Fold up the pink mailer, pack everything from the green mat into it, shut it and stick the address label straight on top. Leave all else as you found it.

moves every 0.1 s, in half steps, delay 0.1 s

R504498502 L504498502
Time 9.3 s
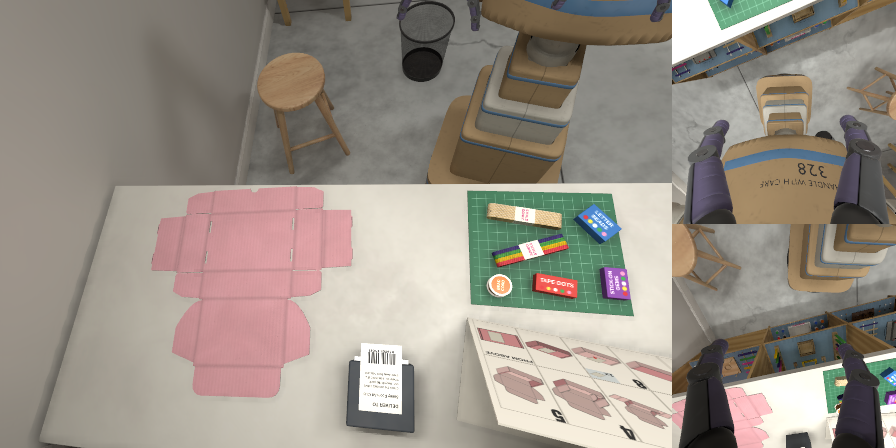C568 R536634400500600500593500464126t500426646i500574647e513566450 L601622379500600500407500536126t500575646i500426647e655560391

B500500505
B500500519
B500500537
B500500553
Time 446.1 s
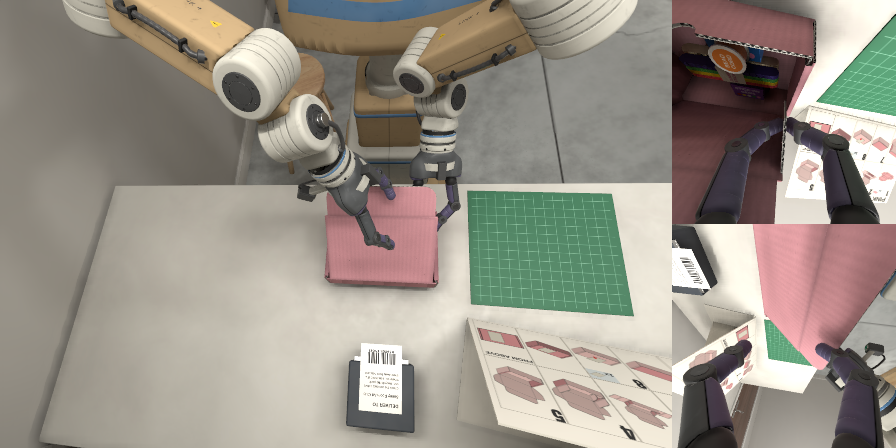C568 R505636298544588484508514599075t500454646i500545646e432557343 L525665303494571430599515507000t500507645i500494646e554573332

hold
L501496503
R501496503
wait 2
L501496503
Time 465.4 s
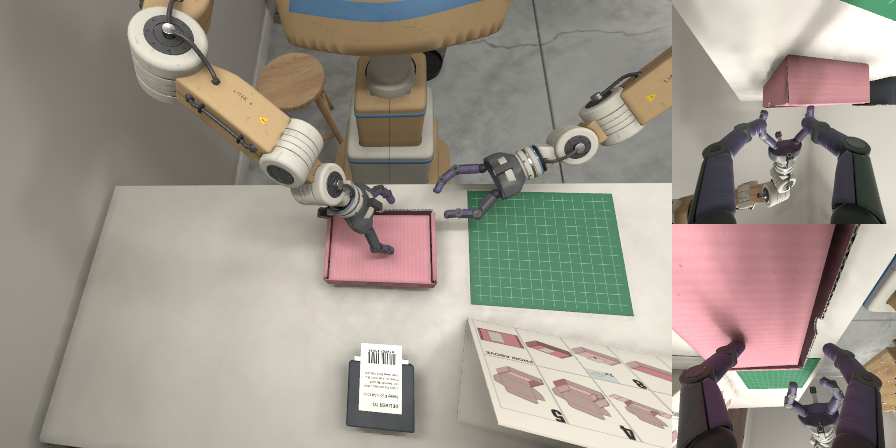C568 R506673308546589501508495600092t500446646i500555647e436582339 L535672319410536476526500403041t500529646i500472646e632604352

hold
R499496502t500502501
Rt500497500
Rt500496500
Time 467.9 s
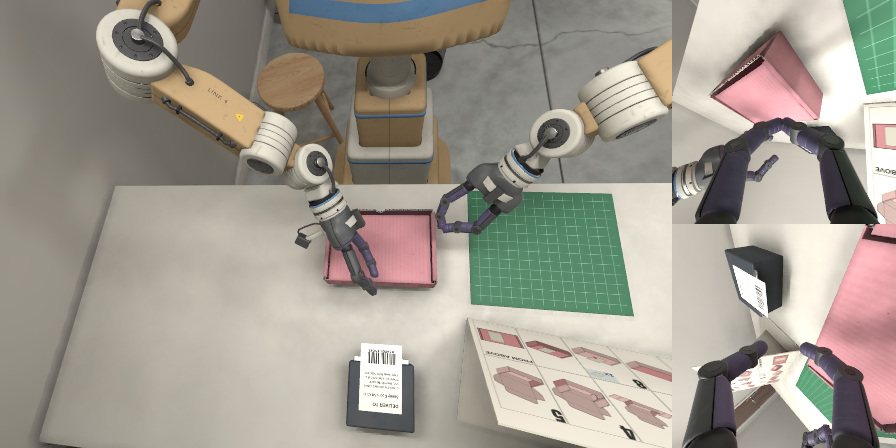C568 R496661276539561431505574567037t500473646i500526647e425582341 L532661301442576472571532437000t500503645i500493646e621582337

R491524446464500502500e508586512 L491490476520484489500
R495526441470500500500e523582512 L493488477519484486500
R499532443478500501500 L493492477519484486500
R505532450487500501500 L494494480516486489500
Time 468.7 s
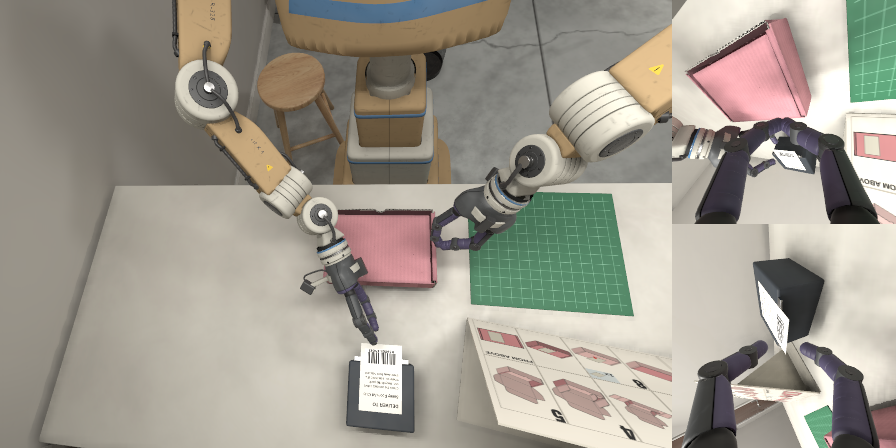C568 R495672256537541417503589545037t500473646i500527647e435606344 L529659292456588481585533459000t500503645i500493646e605574330

hold
L499498502
hold
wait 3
R502498496t500504500i500495500
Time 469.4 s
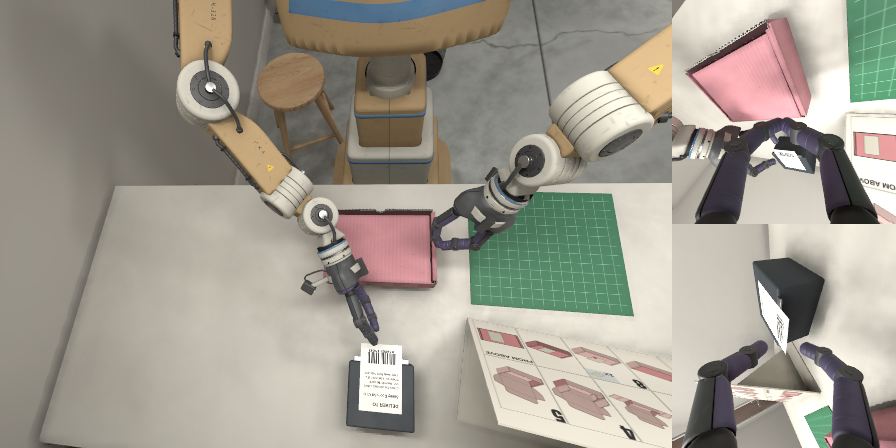C568 R495672256537541417503589545037t500473646i500527647e436606344 L529659292456588481585533458000t500503645i500493646e604574330

R504502486
R506508476498500499500t500504500i500495500
R508512471t500501500i500498500
R505510474t500507498i500489496
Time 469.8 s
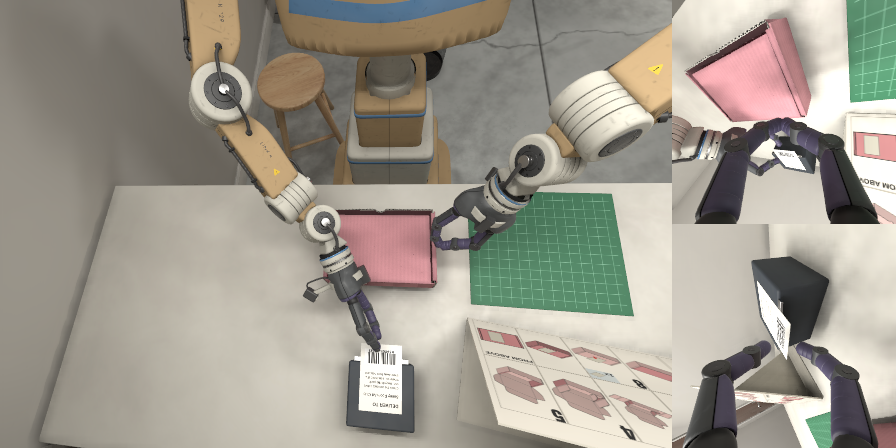C568 R496673252538541417503589545028t500477646i500522647e440609345 L529659292456588481585533458000t500503645i500493646e605574330

R503506484t500502500i500499500
R501500494t500506498i500490497
Rt500498501i500503501
Rt500498501i500504501
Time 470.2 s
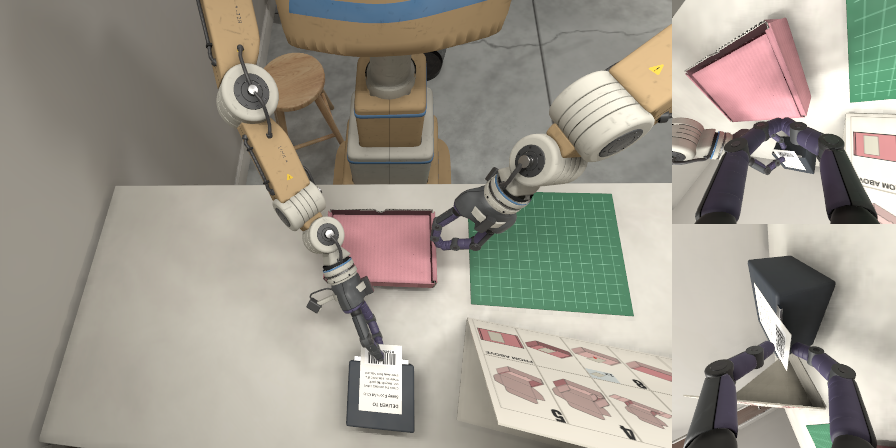C568 R497675248538540417503589545016t500482644i500515645e449614347 L529659292456588481585533458000t500503645i500493646e605574330

hold
Ri500503501
hold
R497494507
R497492507
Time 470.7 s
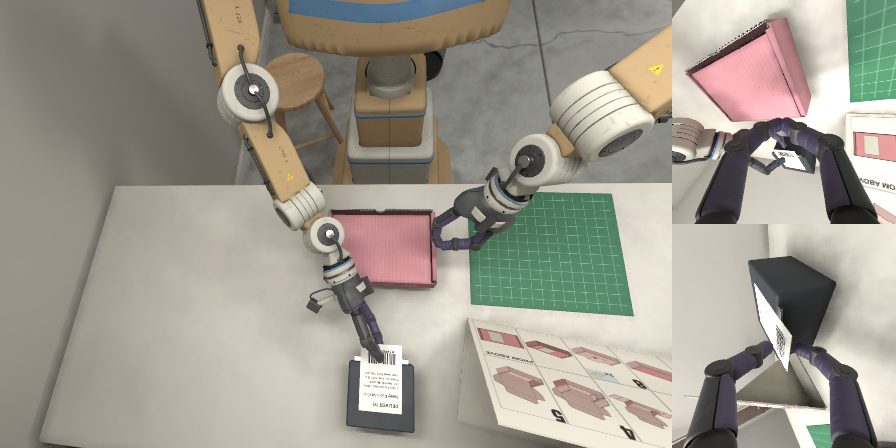C568 R497675248538540417503589545024t500479646i500520646e449614347 L529659292456588481585533458000t500503645i500493646e605574330

hold
hold
hold
R499494506t500504500i500496500
R502494505
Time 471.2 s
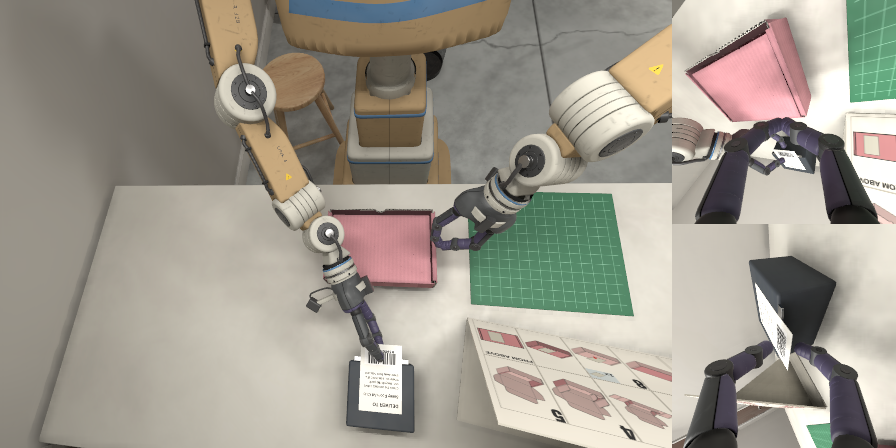C568 R497675248538540417503589545024t500479646i500520646e448613347 L529659292456588481585533458000t500503645i500493646e605574330

Rt500504500i500496500
Rt500504500i500496500
Rt500504500i500496500
Rt500504500i500496500
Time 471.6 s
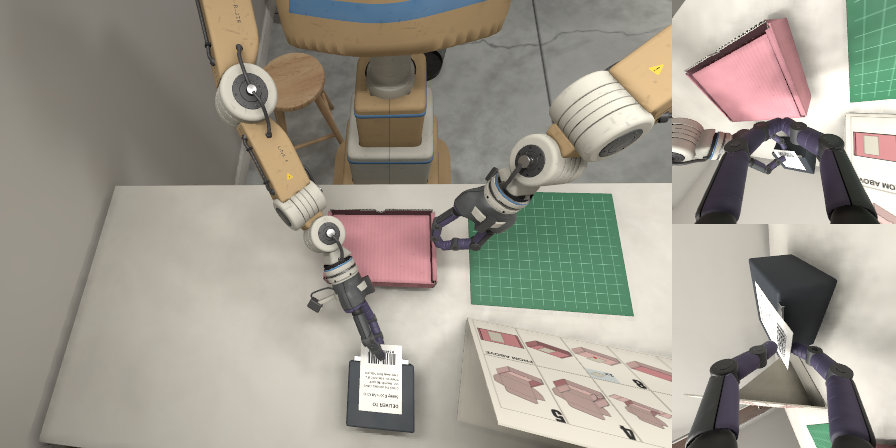C568 R497675248538540417503589545013t500485646i500515646e449613347 L529659292456588481585533458000t500503645i500493646e605574330

Rt500504500i500496500
Rt500504500i500496500
Rt500504500i500496500
Rt500504500i500495500
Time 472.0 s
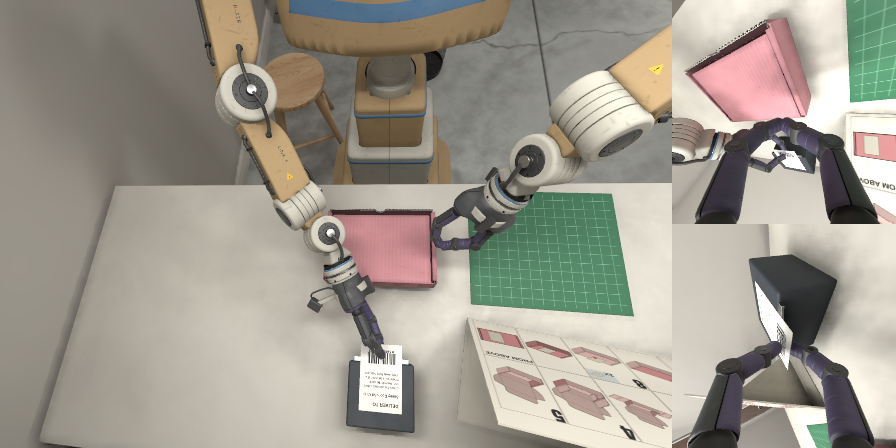C568 R497675248538540417503589545004t500490646i500510646e449613347 L529659292456588481585533458000t500503645i500493646e605574330

Rt500504500i500495500
Rt500499500i500497500
Rt500504498i500494497
Rt500508496i500488494
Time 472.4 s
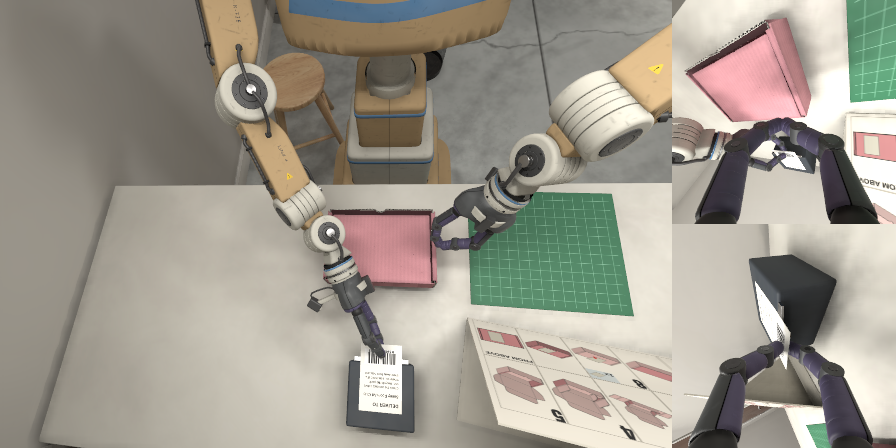C568 R497675248538540417503589545000t500491646i500508647e448613347 L529659292456588481585533458000t500503645i500493646e605574330

Rt500511495i500486492
hold
Ri500486493
Rt500510495
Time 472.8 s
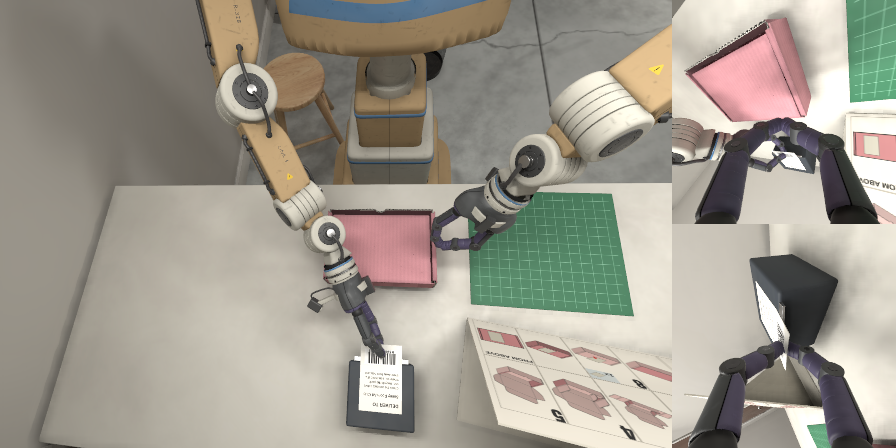C568 R497675248538540417503589545000t500493645i500506646e449613347 L529659292456588481585533458000t500503645i500493646e605574330

hold
Rt500513494i500483491
R498490505t500514493i500481490
R498486505
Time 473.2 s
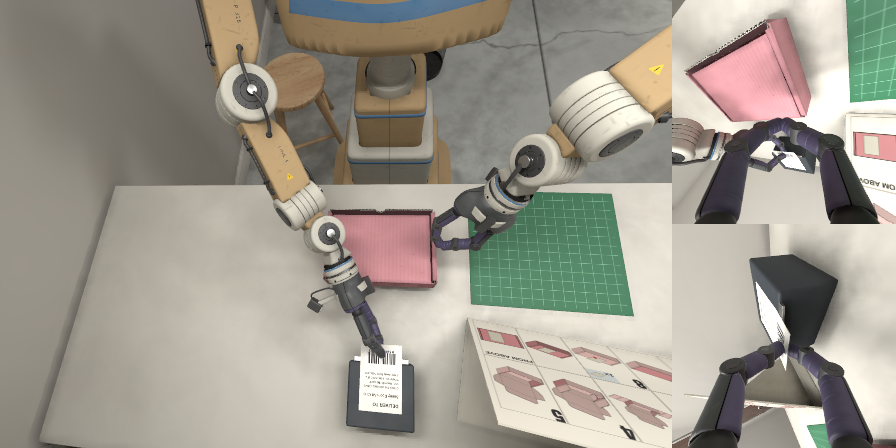C568 R497675248538540417503589545000t500493645i500506646e449613347 L529659292456588481585533458000t500503645i500493646e605574330

R498484504
R498484504
R498482504t500512494i500483491
R499482502t500511495i500485493
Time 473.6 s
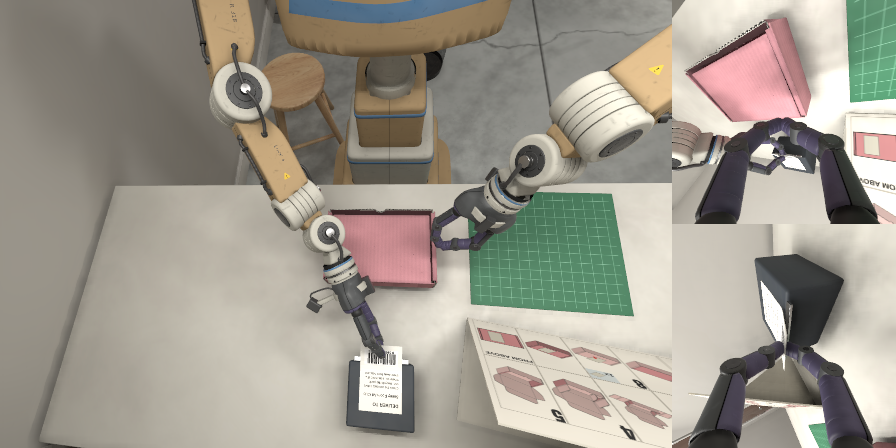C568 R497672247538540417503589545000t500494645i500505645e447611346 L529659292456588481585533458000t500503645i500493646e605574330

R497484501t500506497i500492496
R497484501t500505498i500493497
R498482499
R498482499
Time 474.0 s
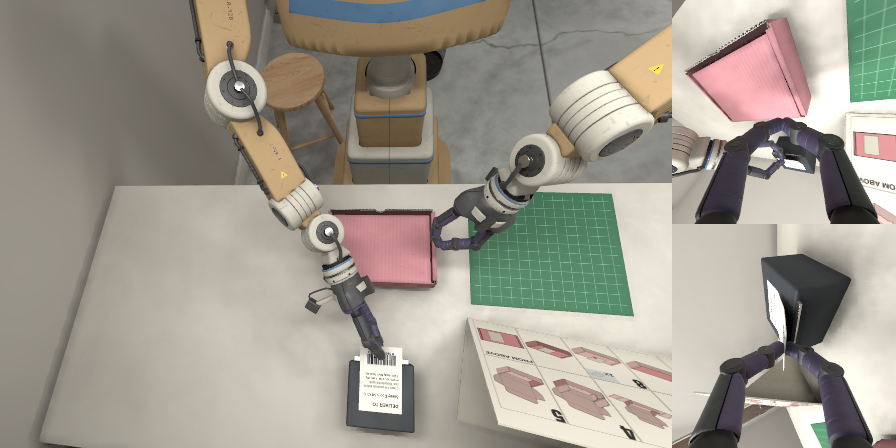C568 R497670247538540417503589545000t500493645i500506646e446609345 L529659292456588481585533458000t500503645i500493646e605574330

R498484499
R497486501
R497484501
R497486501
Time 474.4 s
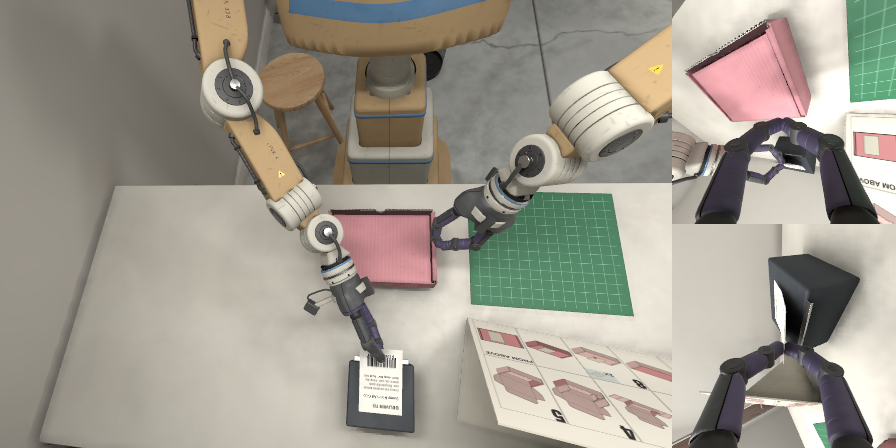C568 R497668246538540417503589545000t500493646i500506646e445608344 L529659292456588481585533458000t500503645i500493646e605574330

hold
hold
hold
hold
hold
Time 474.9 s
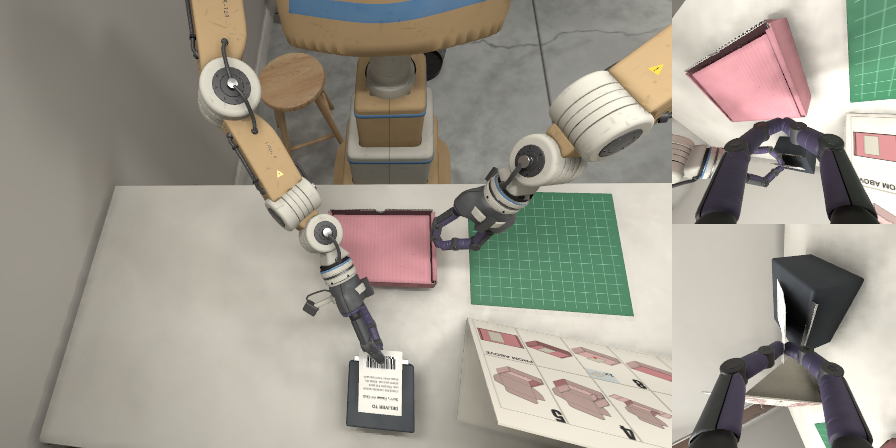C568 R497667246538540417503589545000t500493646i500506646e445607344 L529659292456588481585533458000t500503645i500493646e605574330

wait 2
R498494504t500507497
R499490502i500492497
R499486502
R499484502
R499484502
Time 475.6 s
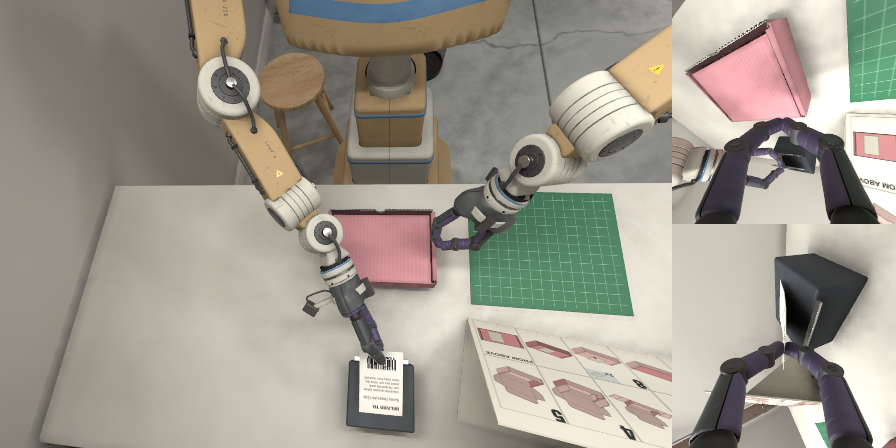C568 R498665245538540417503589545000t500493645i500506646e444606344 L529659292456588481585533458000t500503645i500493646e605574330

R499484502
R498482504
R497482503
R497484503
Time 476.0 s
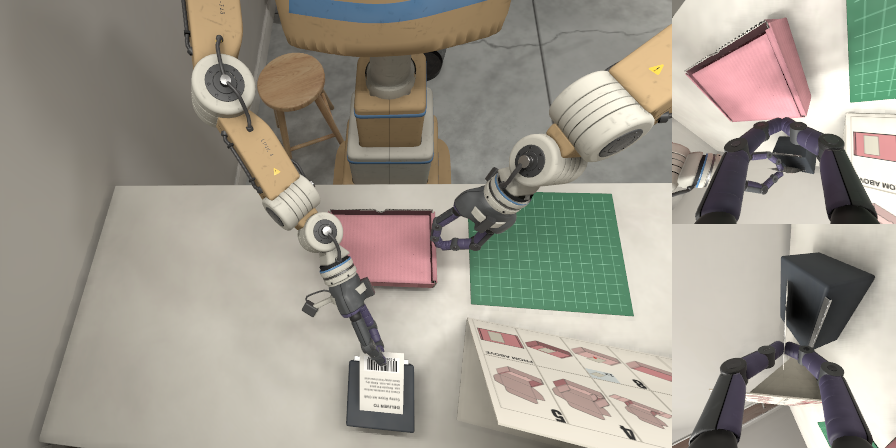C568 R498663245538540417503589545000t500493646i500506646e443604343 L529659292456588481585533458000t500503645i500493646e605574330

R498484504
R498482504
R498484504
R497484503
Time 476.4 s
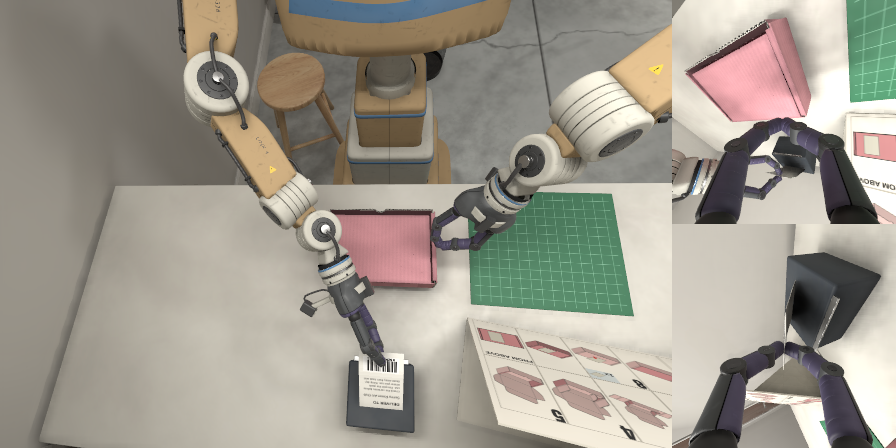C568 R498660245538540417503589545000t500493646i500506646e442602342 L529659292456588481585533458000t500503645i500493646e605574330

R497484503
R498484504
R498484504
R498486505
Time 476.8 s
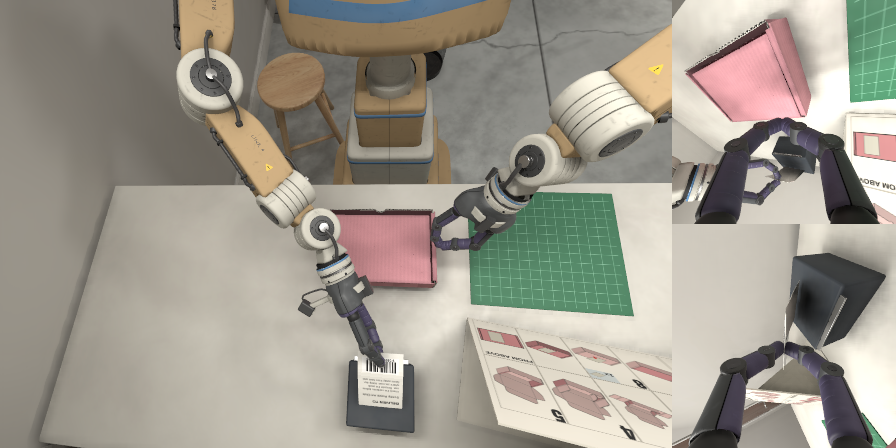C568 R497658245538540417503589545000t500493645i500506646e441600341 L529659292456588481585533458000t500503645i500493646e605574330

R498486505
R498486505
hold
hold
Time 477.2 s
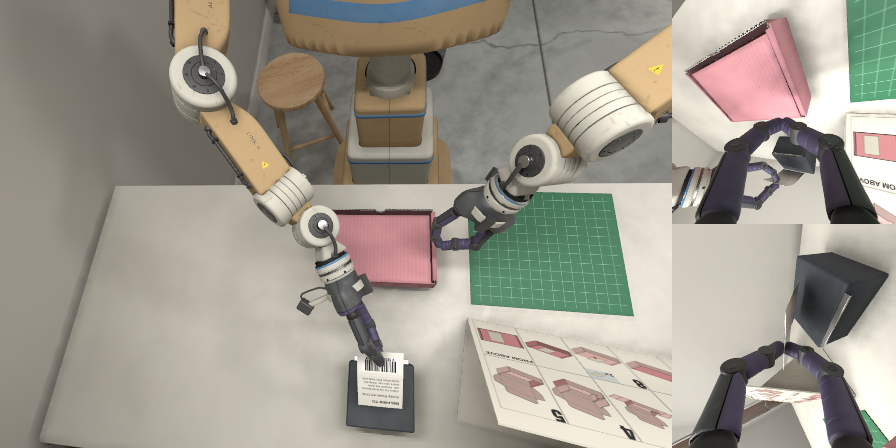C568 R497656245538540417503589545000t500493645i500506646e439598341 L529659292456588481585533458000t500503645i500493646e605574330

R498496504
hold
R499496508
R497496527
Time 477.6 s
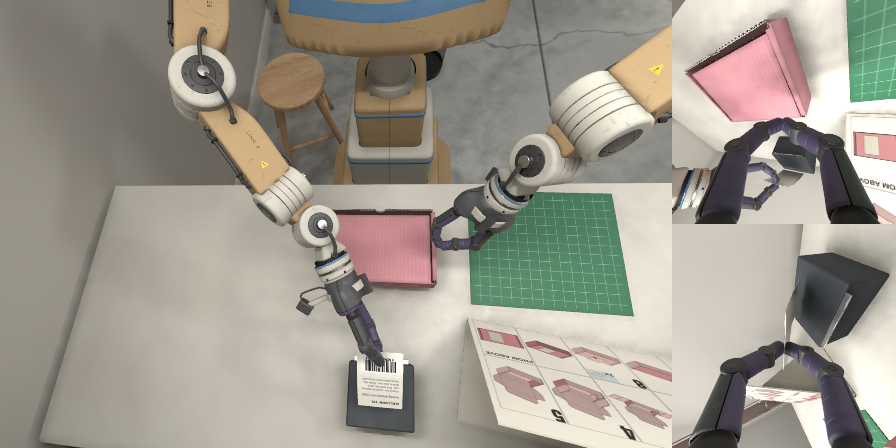C568 R497656245538540417503589545000t500493645i500506646e439598341 L529659292456588481585533458000t500503645i500493646e605574330

R497496547497500501500
R496496559t500508496
R496494564t500509495i500489495
R496494570498500499500t500511494i500486493e466486503
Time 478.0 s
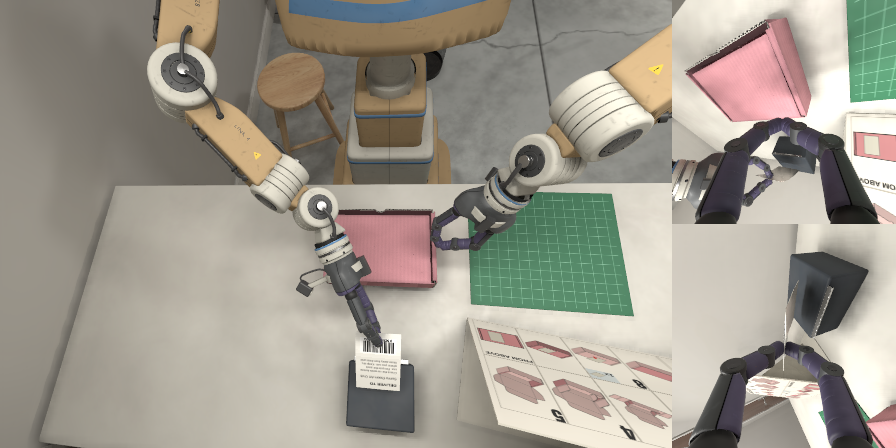C568 R497655254537540416503590544000t500494645i500506646e433596341 L529659292456588481585533458000t500503645i500493646e605574330

R497494573t500513494i500484492
R498492574497500501500t500514492i500481490
R498496575497502501500t500515492i500479489
R498500580496502500500i500479488e474518510
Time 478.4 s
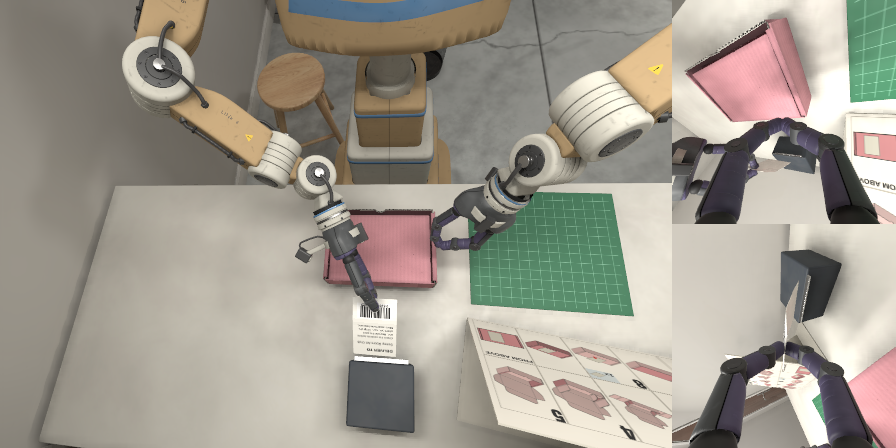C568 R496654268537539415503590543000t500494645i500506646e425593342 L529659292456588481585533458000t500503645i500493646e604574330

R498506580t500515492e475528513
R501506579e480536515
R502506580496500500500e486542518
R500506576e492550518
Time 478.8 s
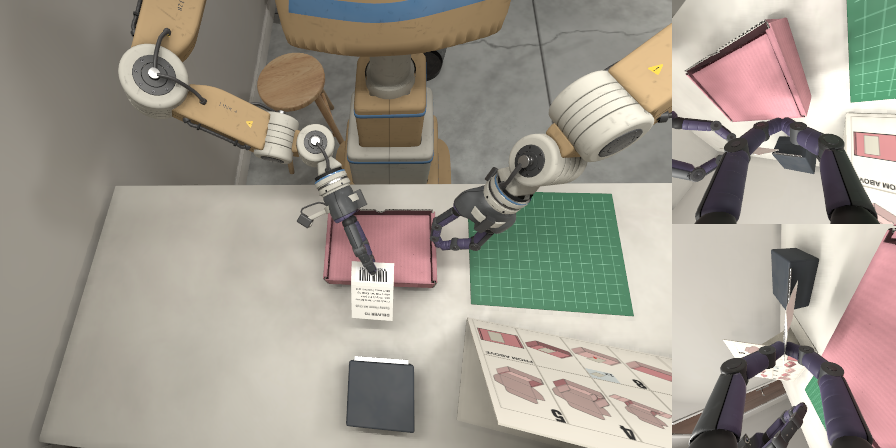C568 R496655284536538415503591541000t500495645i500506646e420597344 L529658292456588481585533458000t500503645i500493646e605574330

R498510574e498556519
R499510572496500498500e505564524
R499510567e512570527
R500508565496500500500e514572532
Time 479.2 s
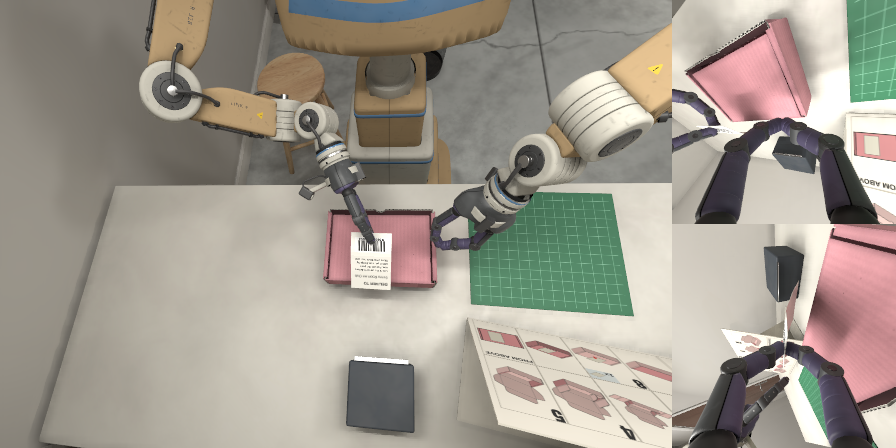C568 R496658299536537414503591540000t500495645i500506646e419607348 L529659292456588481585533458000t500503645i500493646e604574330

R499506552
R500502530
R500500511
Rt500512494i500483492
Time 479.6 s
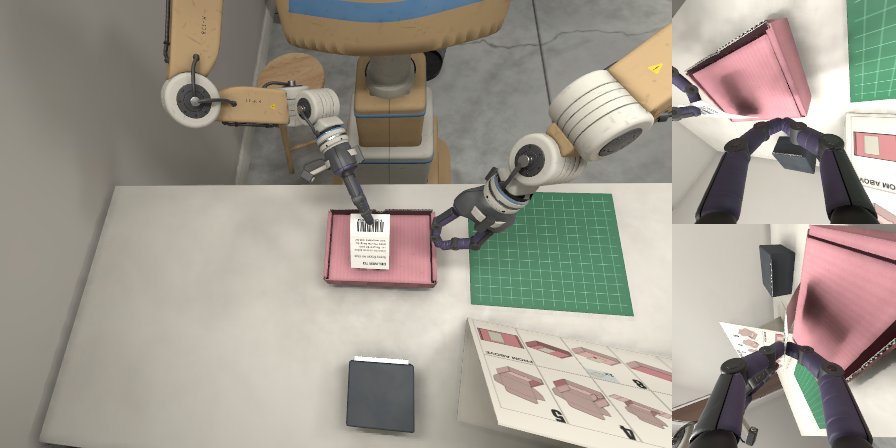C568 R496659307536536414502592539000t500495645i500506646e421617353 L529658292456588481585533458000t500503645i500493646e604574330

Rt500507497i500490496
R500496504498502499500t500506497i500492497
R500496504
R501498503e493506506 L493498501
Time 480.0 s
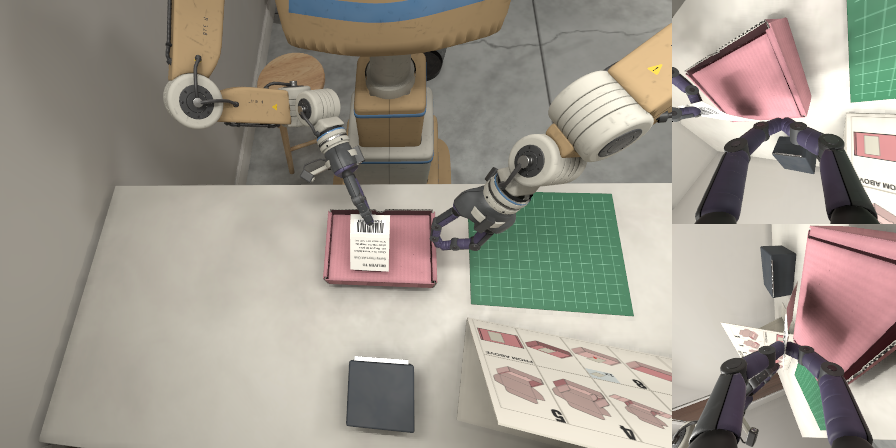C568 R496659307536535413503592539000t500494645i500506646e421618353 L529659292456588481585533458000t500503645i500493646e604574330

R500500500i500491496 L483498499
R500504500e487506510 L473500497
R501506498 L470502498
R500508500e489510510 L469502497500500500500
